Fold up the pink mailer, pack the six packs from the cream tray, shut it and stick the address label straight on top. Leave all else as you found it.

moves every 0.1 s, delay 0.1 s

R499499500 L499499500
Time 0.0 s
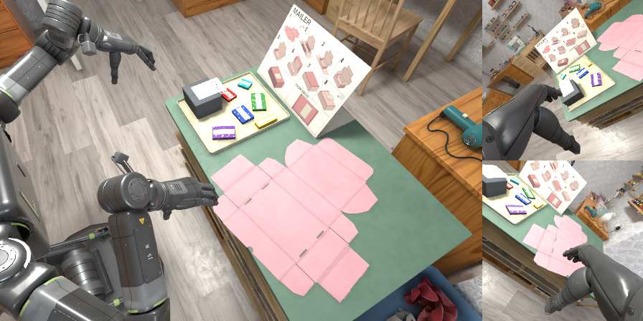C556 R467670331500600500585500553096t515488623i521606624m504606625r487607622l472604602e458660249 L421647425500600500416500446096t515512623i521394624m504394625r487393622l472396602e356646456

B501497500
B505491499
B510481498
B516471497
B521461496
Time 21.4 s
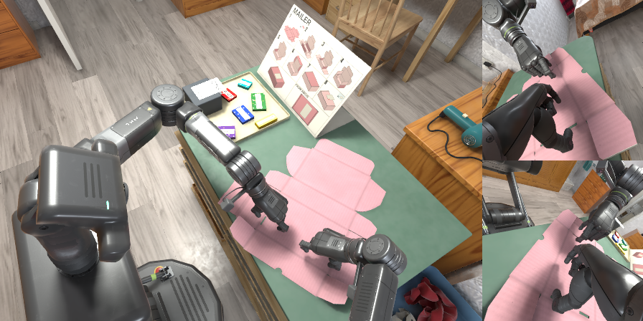C556 R555713309499600500417499556038t515510614i515584615m506543574r491540566l478539559e539661232 L522713334499600500417499556037t515489614i515417615m506456574r490460566l479461560e446659405

R505512501 L505514494
R499510500 L499512500
R499510500 L498510501
R499510499 L499510501
L499510501t501501501
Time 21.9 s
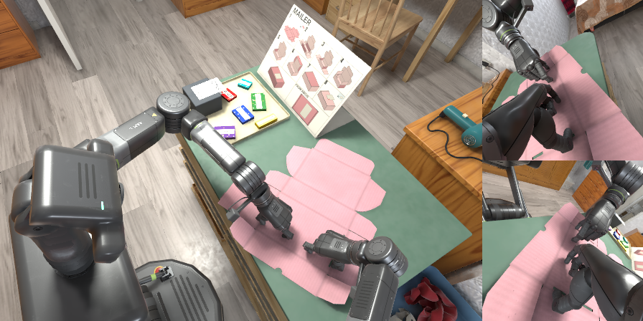C556 R558717309500600501417500556038t515510614i515583614m506543574r491540566l478539559e539662235 L525718331500600500417500556038t514489613i515417614m506456574r490460566l479461560e450663401

Li501500501
Rt501500501
Ri500501502
R499508499 L499508501t501501502
R499504499 L499504501i501500502
R497503500499501500500i500501502 L497502504500502500500i500500502
R492503502499504500500t501501501 L494502509500505500500
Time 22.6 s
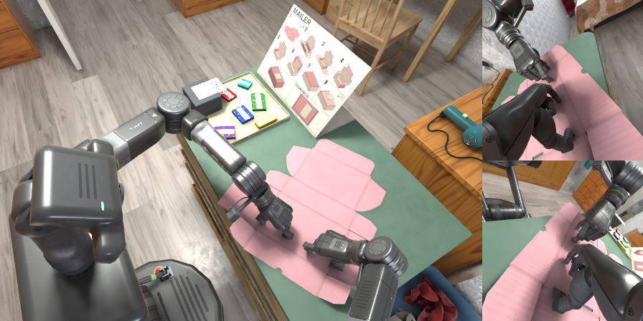C556 R558717309500600501417499556038t515510614i515583614m506543574r491540566l478539559e539662235 L525717331500600500417500556038t515490614i515417615m506456574r490460566l479461560e451663401

R485503504499508500500i500502502 L491503515500508500500
R479503506499511500500 L489503520500511500500
R474503508499513500500t502504500i500503501 L488503524500513501500e484496511
R473504509499515500500 L488504527500514501500t498501501e484497510
R472504510500516500500t502505499i500503501 L489504528500515500500
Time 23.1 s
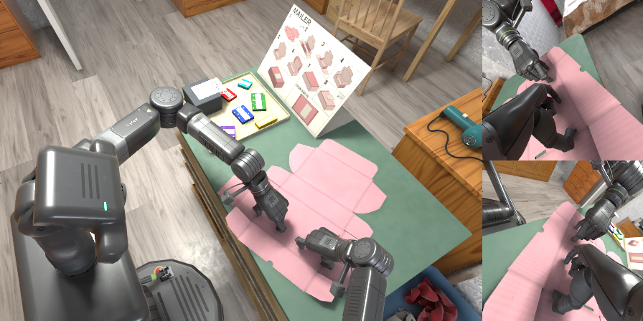C556 R550717312500600500428500569040t514508615i515582615m506543574r491540566l478539559e538663230 L521717339500600500428500570038t517490614i515417616m506456574r490460566l479461560e445662405

R471504511500516500500i500503501e499498488 L490503528500515500500t497501500
R472504512500515501500e500497491 L491503526500515500500i500500499
R475503511500512501500t503504499 L492503522500513500500t497501500
R479503509499510501500t502505499 L493503518500511500500
R483503507499508500500 L495503513500508500500
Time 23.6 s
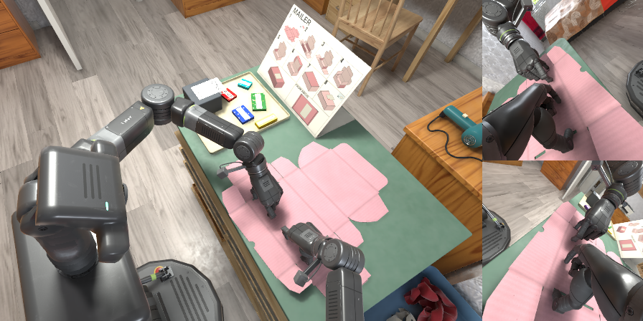C556 R539717318500600501447499585039t515510615i515584615m506543574r491540566l478539559e538661224 L517717351501600500447500585038t515490614i515417615m506456574r490460566l479461560e438663409

R488503504500505500500i499502501 L497502508500505500500
Rt502505499
R496496500t501501500i501494493 L499503502
R496482499i502488492 L499504501
R497474491i501490495 Lt499500500
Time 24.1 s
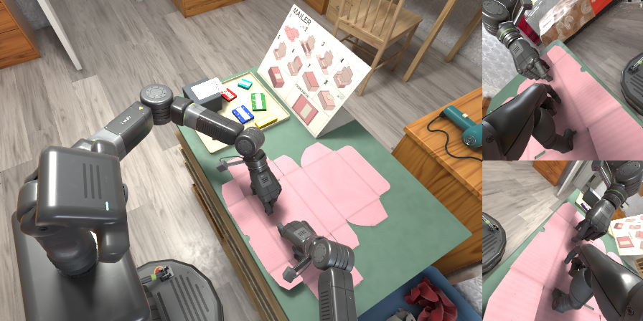C556 R535716319500600501452499588036t515511614i515580612m506543574r491540566l478539559e538661223 L516717354500600501452500588039t515490614i515417615m506456574r490460566l479461560e437663409

R498479477502500501500t500505497i500500502m500500499
R498491463504500503500t499501497i500498499m500500501
R497499456505500503500t501506493i501497498e484501454 Lt499500501i499501501
R497502453505500503500t501509494i500500497m500500501e480501452 L499504501
R497503452505499503500t501506496i500499499e478499455
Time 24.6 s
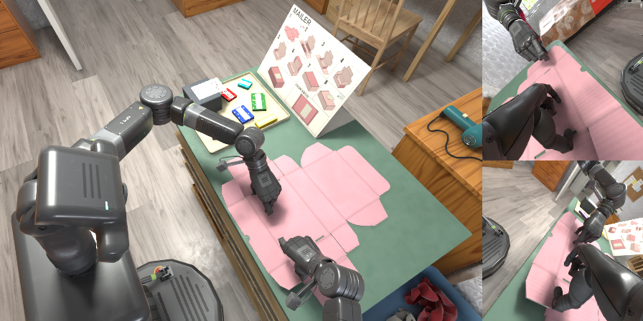C556 R534710304497600506452493588027t516516609i517572608m506543575r491540566l478539559e534659209 L516717354501600501452500588039t515490614i515417615m506456574r490460566l479461560e437663409

R498504462504499503500t500502498i500499500
R499501481t500499500i500499500
Rt500502499i500496499m500500498r500500499l500500499
Rt500502500i500499500m500500499r500500501l500500501
Ri500497500r499500500l501500500 Lt499499500
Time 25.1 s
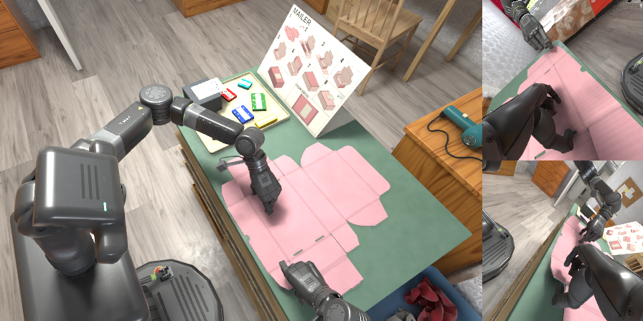C556 R534711291494599511452487587021t516521606i517571607m506543574r491540565l478539559e526658194 L516717354501600501452500588038t515490614i515417615m506456574r490460566l479461560e437663409

Ri500501501m500500501r500500501l501500501
hold
R499500501 Lt499499500
hold
R500500501
Li500499500
L499505501500500501500t499498500
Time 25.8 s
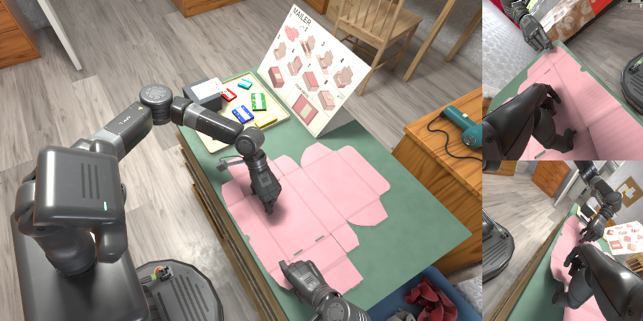C556 R534711292494599511452488587020t516522606i517571608m506543574r491540566l479539560e527659195 L516717354501600500452500588038t515490614i515417615m506456574r490460566l479461560e437663409

hold
R500501500 Lt499499501i500500501
R502511500500498500500
R505521501500497500500
R504523501 Li500500501
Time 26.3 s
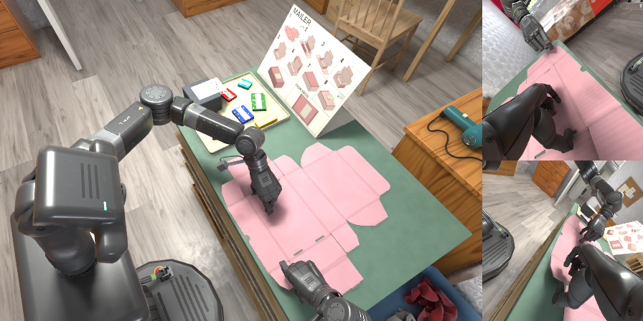C556 R534713292494599511451488586020t516522606i517571608m506543574r491540566l479539560e527659195 L516717354500600501452500588038t515490614i515416615m506456574r490460566l479461560e437663409

R501518501500499500500
R497510504
R495503507
R493503509t501500501 Lt499498501
R493503509
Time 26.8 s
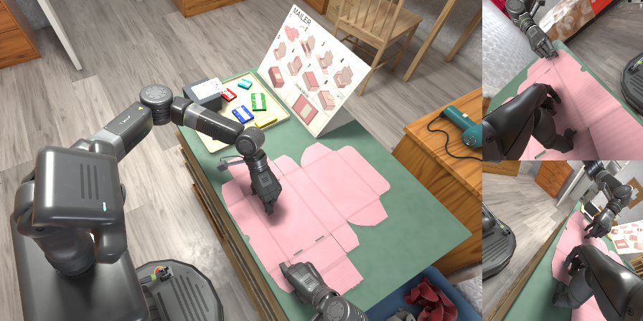C556 R535720293494599511449488585020t516522605i517571608m506543574r491540566l479539560e528663198 L516717354500600501452500588038t515490614i515417615m506456574r490460566l479461560e438663409

R493503508
R495502506 L498505500t499497500
R496498504t500502501
R496493504 Li500498500
R495488504 Lt500497500i500497500
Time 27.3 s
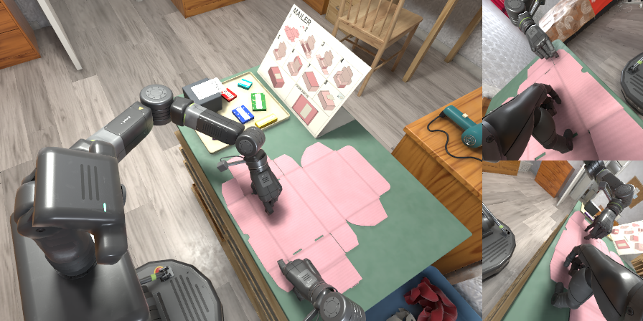C556 R534719295495599510449488585022t517520607i517571608m506543574r491540566l479539560e529663199 L517717354500600501452499588038t514490614i515418615m506456574r490460566l479461560e438663409

R496485504t499504499 L497502500t501496496i500501496
R495484506t499505498 L496487501t502491493i501507493
R496484506t499505498 L494471504t502492496i501506497
R496488503 L484465509498500498500t500498500i500503500m500500499r500500499l500500499e482484510
Re501495501 L471476513497499498500t500503499i500499498m499500500r499500500l500500499e468489514
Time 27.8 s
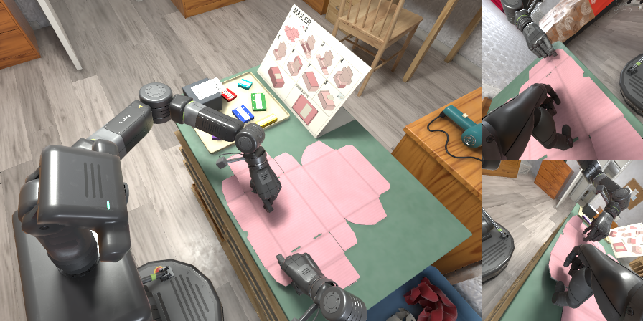C556 R533713297494599511449488585018t517524606i517571608m506543574r491540566l479539560e529661200 L516713355500600500452500588027t515482608i516423609m506456574r490460566l479461560e436661410

Rt500499500 L461487519495498498500t500501497i500501497m500500501r500500501l501500500e453496515
Rt500498501 L455494522494498497500t501499497m500500501r500500501l500500501e445501513
L454499523494498497500t501497499i501505500e442502510
L458504519495498498500t501495500
R500499500t500499500 L475514511497499499500t500498500i500502500m500500499r500500499l500500499
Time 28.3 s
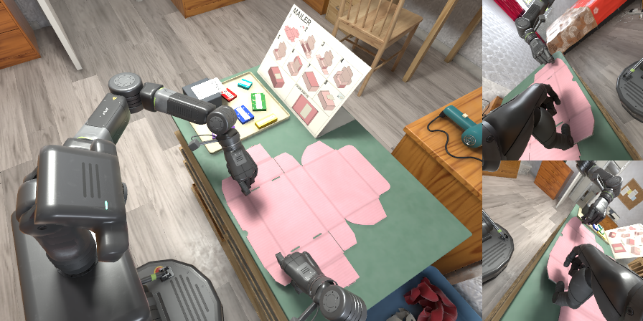C556 R532712297494599511449488585019t516523607i517571608m506543574r491540566l479539560e529660200 L497706364505600493450509586026t516482606i516425607m506456575r490460566l479461560e412658417

L489524503t500494499i500504499m500500497r500500497l501500498
L498519500t500498500i500501500m500500499r500499500l501500500
L500507499t500500499i500503500r500499500l501500500
Lt501501500i500499500m500500502r500500501l500500501
Li500499500m500500501
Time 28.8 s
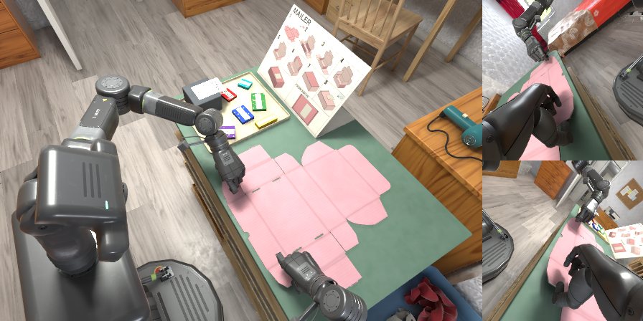C556 R532712297494599511449488585020t516522607i517571608m506543574r491540566l479539560e529660200 L490713367506599490449512585019t516477606i517430607m506456573r490459565l479461559e404661417

hold
R501502497 L500498503
R504506492500501500500 L500496510500501500500
R505511491500502500500 L500500511500502500500
R502515495 L500509506
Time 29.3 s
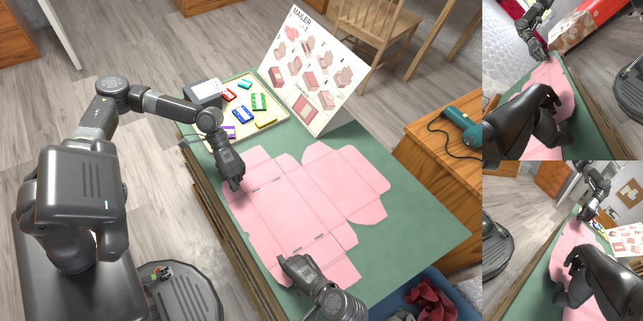C556 R533714295494599511450488586020t516522607i517571608m506543574r491540566l479539560e529660199 L490712369506599490450512586020t517478606i517429607m506456574r490460566l479461560e404661417

R498512503 L502512496
R493503511 L505504490
R492491514 L506493488
R492481510 L504487491
R494478508 L502485492
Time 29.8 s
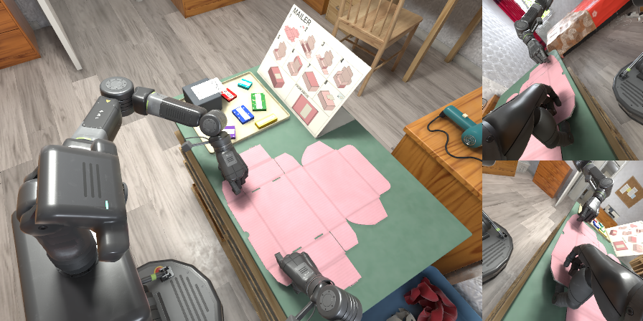C556 R532715299494599511451488586020t516522607i517571608m506543574r491540566l479539560e530662200 L493714367506599490451512586020t517478606i517429607m506456574r490460566l479461560e407662417

R494480508 L503484491e506493501
R493486511 L506487489499500499500e509494500
R492494513501500501500 L508494486498500499500
R490497516503500502500 L509497484497500498500
R489494517505500503500t501501499 L509494482496500497500t499499500
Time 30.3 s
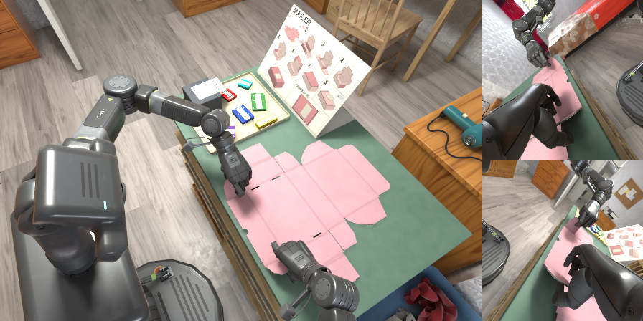C556 R529709304494599511451487586020t517522607i517571608m506543574r491540566l479539560e531660204 L495709362507599489451513586020t517478606i517429607m506456574r490460566l479461560e410660417

R488490519507500503500e504502509 L510491480494500496500
R487492520508500504500t500501499e503504509 L511492479492500496500
R487496520508500504500e502508509 L511496479491500495500t500499500
R488500519508500505500e501512509 L511499480491500495500
R488504518509500505500e500515507 L510504481491500495500
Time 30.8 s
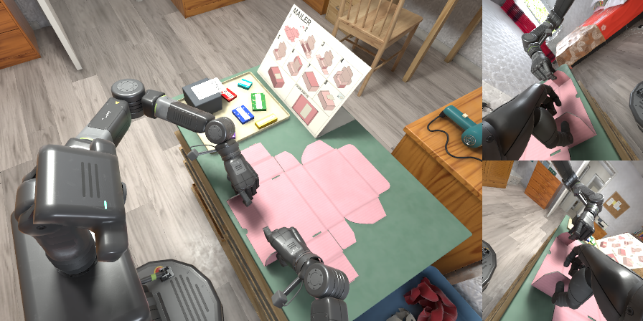C556 R523706314487597522452474584019t517523606i517571608m506543574r491540566l479539560e533662208 L501706352513597478452526584020t516478606i517429607m506456574r490460566l479461560e415663415

R490507517510500506500 L509508482491500494500
R491511514511500506500 L507511486490500493500
R493513511511501506500 L505513489489500493500
R495514507510501505500t500499501 L504515492490500494500
R496516505509500505500 L503516494492500495500
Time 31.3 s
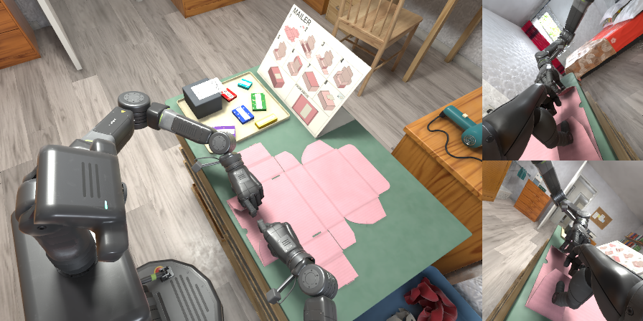C556 R518711323477589540456454577019t517523606i517571608m506543574r491540566l479539560e532672211 L506711343523589460456546577020t516477606i517429607m506456574r490460566l479461560e416673413

R497515503506500503500 L501514496495500497500
R498511502 L500510497
R499504500497499499500 L500505498502500502500
R500493498492499496500e510480504 L499494500507500505500e508481507
R504482493488500494500 L496483506511500507500t502501501e508468510
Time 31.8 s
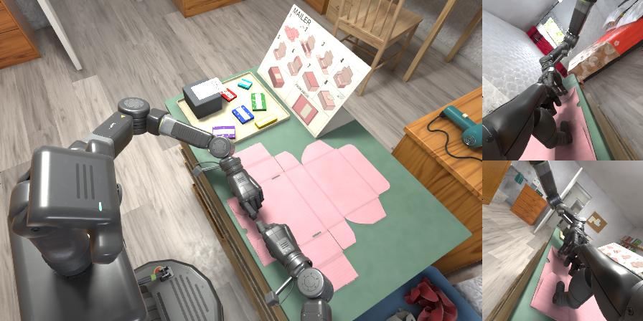C556 R517714324476587542456451576019t516523606i517571608m506543574r491540566l479539560e530677211 L506713342524588459456548576019t516476606i517429607m506456574r490460566l479461560e416678411

R508475485485501491500 L491475514514500508500
R510479478484500490500 L486479519516500509500
R512488475483500490500 L484488522517500510500t500501500
R511495480486500493500 L488496519514500508500
R506498490493500496500 L495498511
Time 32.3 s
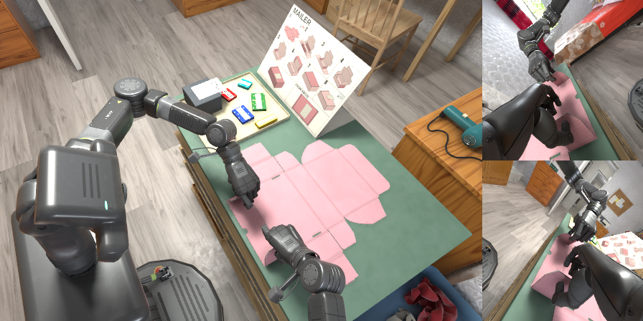C556 R522706315489597520451477584020t517522607i517571608m506543574r491540566l479539560e534661210 L502706350511597480452523585020t517477607i517429607m506456574r490460566l479461560e418662415

L498499503502500501500
hold
hold
hold
R499499500
R503491501 L502491503
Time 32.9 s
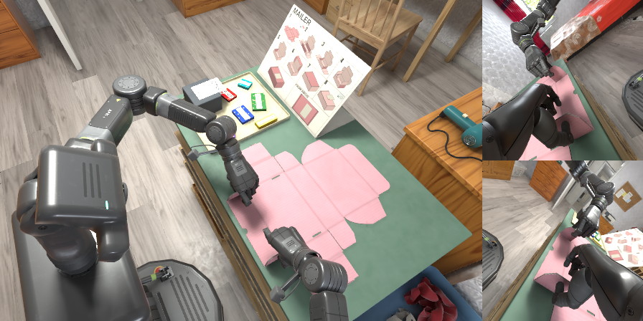C556 R524706313493599514451484586020t517522607i517571608m506543574r491540566l479539560e534659210 L500706353508599487451516586020t517478607i517429607m506456574r490460566l479461560e418660416

R510476502 L507475509
R523470504e504487508 L516469520
R538478506499501500500 L526478533501501501500
R550490508498501499500 L533491543502501502500e524495495
R556497510498501499500 L537498548502501501500e529496493
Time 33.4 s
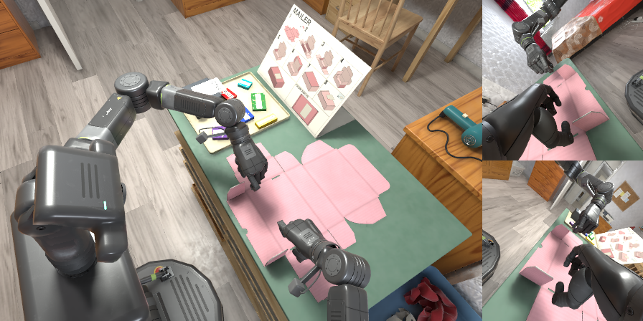C556 R535697315493599513452485586020t517522607i517571608m506543574r491540566l479539560e536655213 L508697363507599487451515586020t517478607i517429607m506456574r490460566l479461560e421657415

R556503509498501499500 L536503548502501501500
R552509508 L532509544
R547516507499501499500 L530515540
R545521507e503507536 L529521539
R541523506e502507538 L527522536
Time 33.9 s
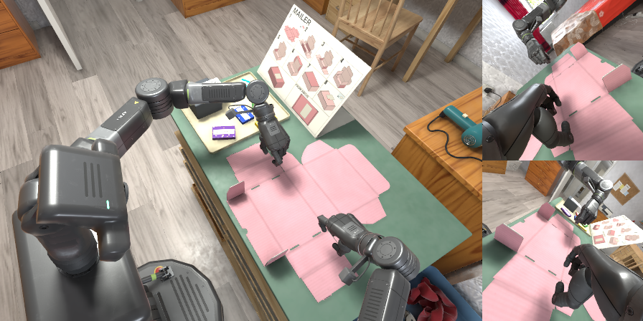C556 R563701319493599511453487587020t517522607i517571608m506543574r491540566l479539560e539657228 L526701386505599488452513587020t517478607i517429607m506456574r490460566l479461560e436658410

R537521506e500507540 L523522532
R533520505 L520520528
R521512503 L513513518
R508505500
hold
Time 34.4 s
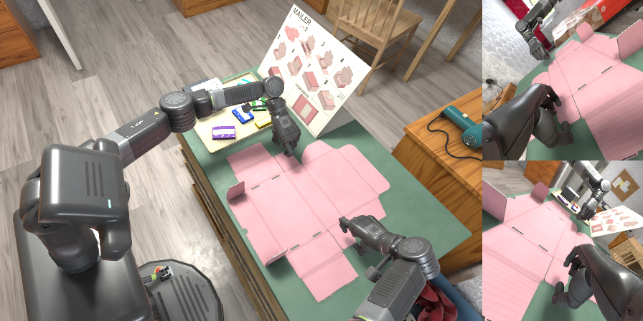C556 R579711322493599511453487587020t517522607i517571608m506543574r491540566l479539560e539660246 L536711400505599488452513587020t517478607i517429607m506456574r490460566l479461560e454661400

L498498499
L499499499501500500500
L499500499
R499500500 L499500499
R499509500 L498509500
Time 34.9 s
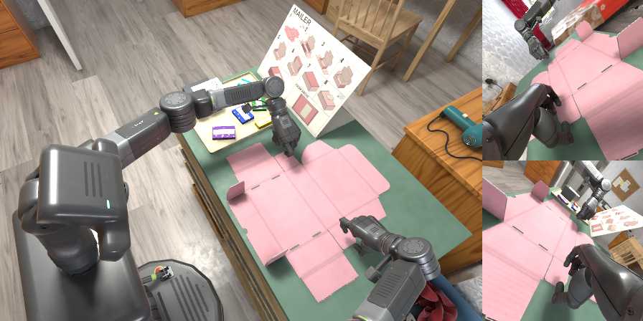C556 R579711322494599511453488587020t517522607i517571608m506543574r491540566l479539560e539660247 L536711400506599490452512587020t517478607i517429607m506456574r490460566l479461560e454661399

R499520500 L498519500
R499524500 L499524499
R499519500 L499519499
R497511502 L500511496
R495503505 L502503492
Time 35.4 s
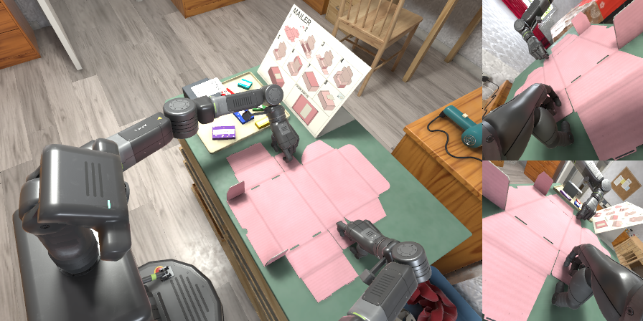C556 R579719322494599511453488587020t517522606i517571608m506543574r491540566l479539560e538665249 L536720400505599489452512587020t517478607i517429607m506456574r490460566l479461560e456665397

R493503509 L504502489
R493503510 L505502489
R494503507 L503502492
L502502493t499499500
R495499505t500503500 L501499494t499497499
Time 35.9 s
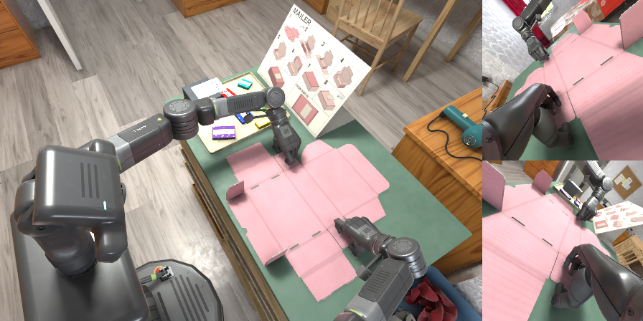C556 R578719324495599510453489588022t517520607i517571608m506543574r491540566l479539560e537665251 L538719398506599491452511587022t517480607i517429607m506456574r490460566l479461560e456665396

R495494505 L501493494
R495490505 L502488494t499496499
R494485505t500505499 L502484493t499495498e501491501
R493482506501499500500t500506498 L501482491
R493481508t499508497e501489505 L502481489t499493497
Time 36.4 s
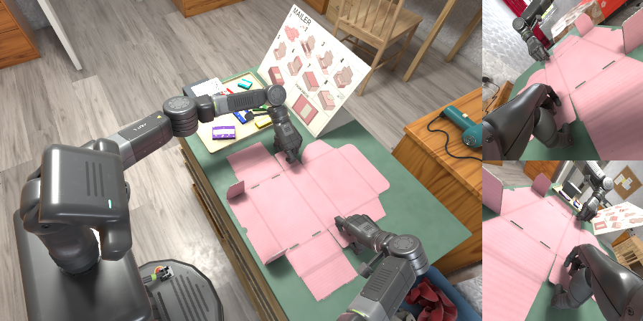C556 R578716325495599510453489588024t517518609i517571608m506543574r491540566l479539560e538664249 L538716398505599490452511587023t517481608i517429607m506456574r490460566l479461560e456664398

R492481511t499509496 L504482487
R490481514 L507483485t500492497
R488488518501499501500t499510496 L509489481499501499500t500492497
R486498521502499502500t500510497 L510497477498501499500t500492497
R485502524504499503500t500510497 L512502474495501498500t500492498
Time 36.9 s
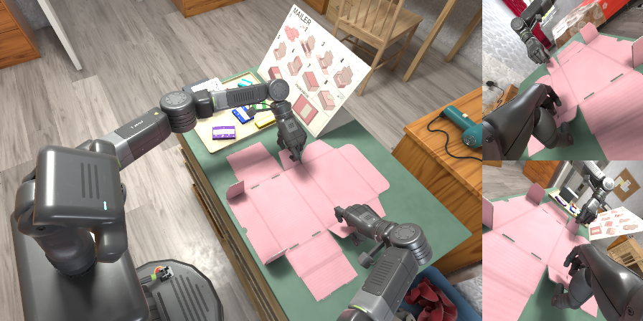C556 R576707328495599511453488587023t517519606i517571608m506543574r491540566l479539560e539659250 L540707394506599490452512587022t516479605i517429607m506456574r490460566l479461560e455659398

R483504527506499504500t500510498 L514504472493502498500
R484508528507499505500 L514508474492501498500t503497500
R487511524507499506500t502501502 L513509478491500497500t503501502
R487506522509500506500t502495504 L512505479490500496500t503504504
R487499519509500505500t501496503 L509497478491500494500t502502503e505507493
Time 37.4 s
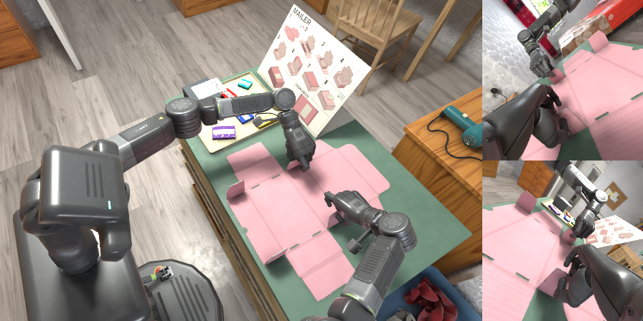C556 R569707342488597521453476585013t517529603i517571608m506544574r491540566l479539560e537662255 L547707381512597478453525585015t517472603i517429607m506456574r490460566l479461560e458663395

R487501517510500505500t501495503 L507501478491500494500t501503503e504509492
R488506515511500505500t500496502 L506506482490500494500t500503502
R491512512511500506500t500497502 L506512486489500494500t500504503
R493514510511500506500t500497501 L505515489489500494500t499504502
R494515507510500505500 L503516492491500495500t499504502
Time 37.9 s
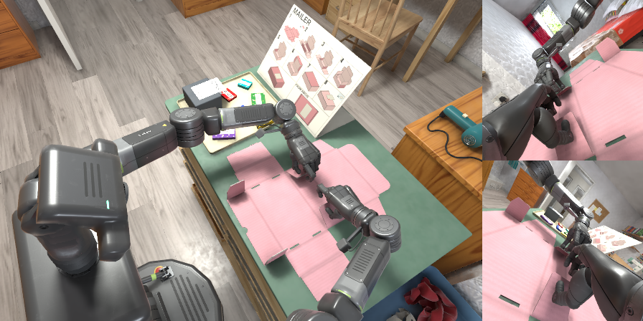C556 R563710350479590538457456579019t517523607i517571608m506544574r491540566l479539560e535669259 L552710372521590462457544579019t518477607i517429607m506456574r490460566l479461560e460669392

R496516504508500504500t500498500 L501516494493500496500
R497512502 L500512496495500497500
R497511501501500501500t499500499 L499509497498500499500t499500499
R498503500496500499500 L499502499504500503500
R501491497490500495500e508485492 L498490502510500506500t500499499
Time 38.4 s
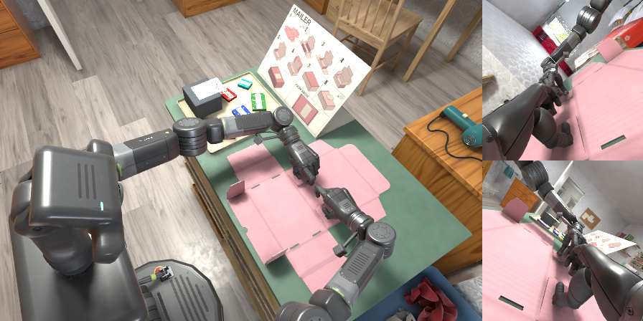C556 R562713352476586546459448575020t516522607i517571608m506544574r491540566l479539560e532674263 L553713370525586455459552575022t516479608i517429607m506456574r490460566l479461560e463673386

R505481490486500493500e512475487 L494480509514500508500t501499499
R507474482485500491500 L488473516516500508500
R508482476484500491500 L484482520516500509500
R511489475483500491500 L485490522516500509500
R509496482488500494500 L490497516511500506500
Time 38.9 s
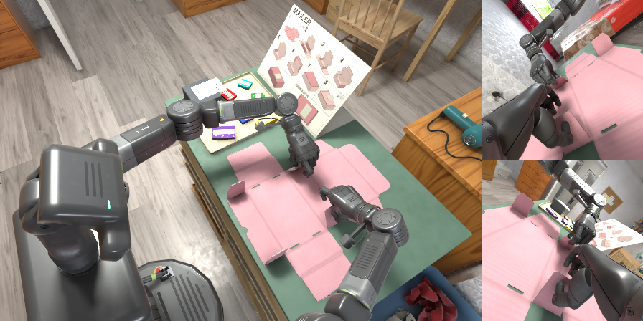C556 R567706344489597521453476585020t516522606i517571608m506544574r491540566l479539560e537663257 L548706378512597479453524585020t517478607i517429607m506456574r490460566l479461560e459664394

L495498508505500503500
L498499501e503495498
hold
Rt500501500
hold
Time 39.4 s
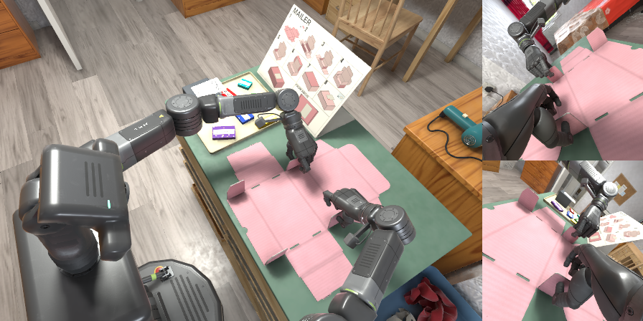C556 R569706341492599514453484587020t517522606i517571608m506544574r491540566l479539560e537659256 L546706381507599486453516587020t517478607i517429607m506456574r490460566l479461560e459659395

hold
hold
R498500499
L499500498
hold
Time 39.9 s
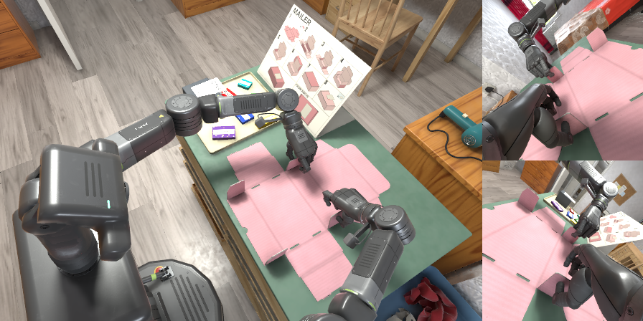C556 R569706341492599514453484587020t517522606i517571608m506544574r491540566l479539560e537659256 L546706381507599486453516587020t517478607i517429607m506456574r490460566l479461560e459659395

hold
hold
R505500490496500497500t501504500i501495500 L494500510505500502500t500496499i500504500
R509501482492501495500t501505500 L490501519508501504500t500495499i500505500
R508500485493501496500i500495500 L491500516507500503500
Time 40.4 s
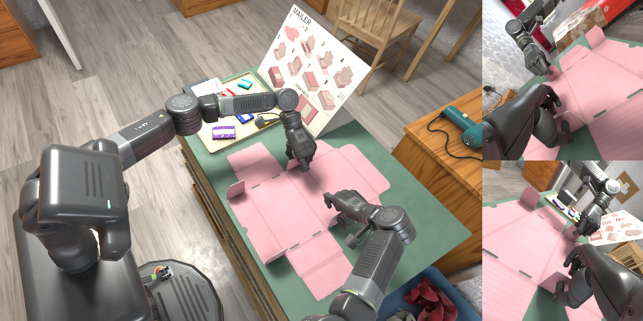C556 R570707338495599510452488587016t517524606i517569608m506544574r491540566l479539560e538659255 L545707384506599490452511587018t517476606i517431607m506456574r490460566l479461560e459659395

R502500493i500495500 Lt501497500i501505500
Rt500502500i500495500 Li501505500
Rt500502500i501495500
Rt500503500i501495500 Lt500498500i500505500
Rt500503500i501495500 Lt500497500i500505500
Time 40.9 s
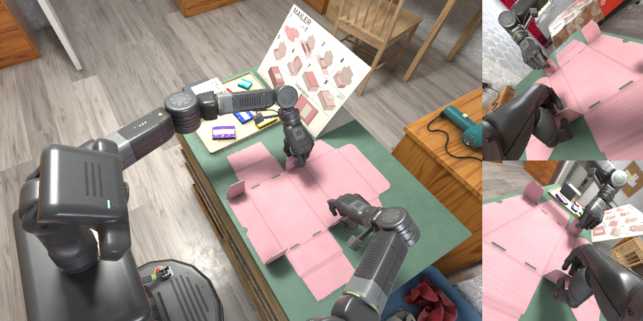C556 R572707336497600506453493588008t517529606i518562608m506543574r491540566l479539560e538658254 L544707387504600494452507588010t518472606i518438608m506456574r490460566l479461560e458658396

Rt500504500i500495500 Lt500496500i500505500
Rt500504500i500494500 Lt500496500i501505500
Rt500504500i500495500 Lt500496500i501505500
Rt500501500 Lt500496500i501505500
Rt500501499i500498498m500500499r499500499l500500499 Lt500497500i500505500
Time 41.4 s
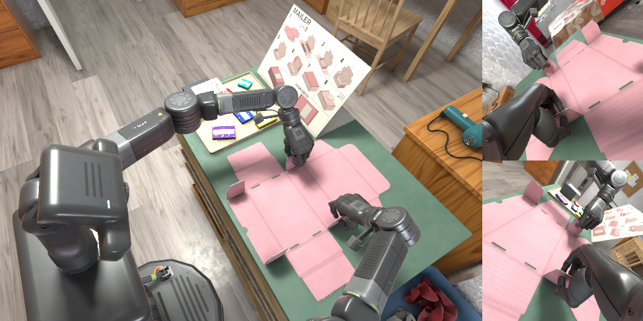C556 R572707336497600506453493588000t517534607i519554609m506543574r491540566l479539560e538658254 L544707387504600494452507588001t518467606i519444608m506456574r490460566l479461560e458658396

Rt501503497i501497496m500500497r499500497l500500498 Lt500500499i500501499
Rt501506496i501494496r500500497l500500497 Lt500498498i500502498m500500498r500500498l500500499
Ri501495497m500500497r500500497 Lt501495497i501504497m500500497r500500497l501500497
Rt501507497i501495499m500500497r500500497l501501497 Lt501494497i501505497m500500497r500500497
R499499498t501508497m500500497r500500497 Lt501492497i501506498m500500497r500500497l501499497
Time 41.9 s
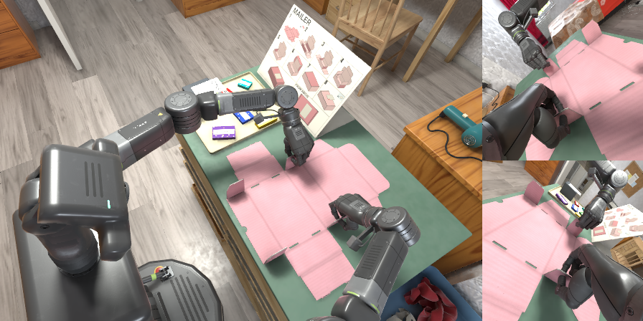C556 R572707336497600506453494588000t518535606i520550605m506544571r490540563l479539557e538658254 L544707387504600494452507588000t518465606i520450606m506456572r490460564l479461558e458658396

R500499494i501495498m500500497r500500497l501501498 L500499494t501492497i501505498m500500497r500500497
R502499489t500508496i500494497m500500497r500500497l500500498 L502499489m500500497r500500497l500500498
R503499486m500500497l500500498 L502500485t501491496i501506496m500500497r500500497l500500498
R503499486t500506497i499494497 L502500486t500494497i500505497
R501499490t499503499i496498498m500500501r500500501l500500501e501498496 L501499491t500498499i500502499m500500501r500500501l500500501
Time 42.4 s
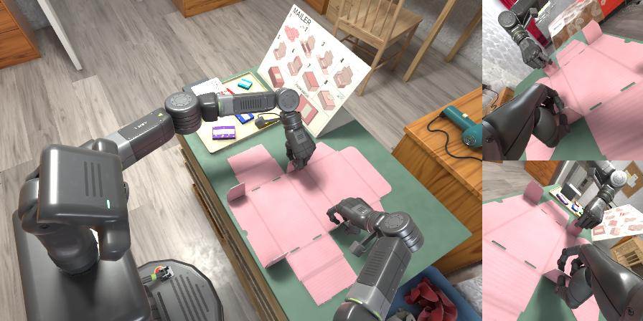C556 R573707332497600506453493588000t518535607i525550607m506544567r490540559l479540553e538658251 L545707383504600494452507588000t518463606i521450607m506456568r490460559l479460554e459658396

Rt500501500i497500499m500500502e500497500 Lt500501500i500499500
Rt500499500i498501500 Lt500502500
Rt501498500i500502500 Lt500503500i500498500
Rt500497500i500503500 Lt500503500i500498500
Rt500494501i500508500m500500501r500500501l501500501 Lt500506500i499493500m500500501r500500501l501500501
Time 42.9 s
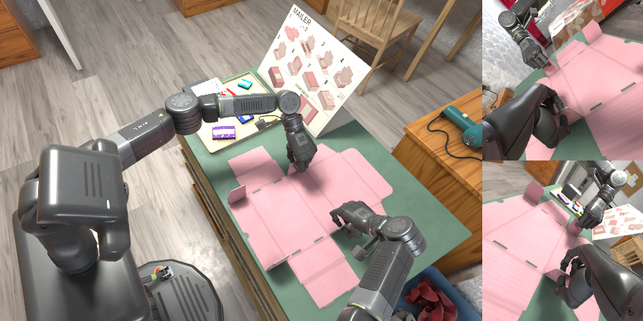C556 R573707330497600506453493588000t518533607i522552607m506544568r490540560l478540554e539657249 L545707381504600494452507588000t518466606i520448607m506456569r490460561l479460555e459658395

Rt499491500i499514500m500500503r500500502l501499502 Lt499510502i498486501m500500503r500500502l500500502
Rt499489500i498517501m500499504r500499503l500499504 Lt499512502i497483501r500499503l500501502
Rt499493500i497512501m500499504r500500502l500499504 Lt499508501m500500504r500499503l500500502
Rt499498499i496506500m500500503r500500502l500500502 Lt500502499m500500505r500500502l500500502
Rr500500502l500500502 Lm500500505r499500502
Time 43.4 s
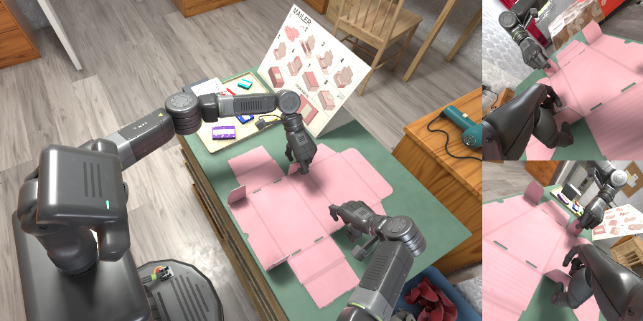C556 R573707330497600506453493588020t517521607i519571608m506543573r490540563l479539558e539657249 L545707381504600494452507588021t517479607i517430608m506456571r491459564l479461558e459658396

Lm500500505l500500501
Rr500500502 Lm500500505r500500501
hold
hold
Lm499500503
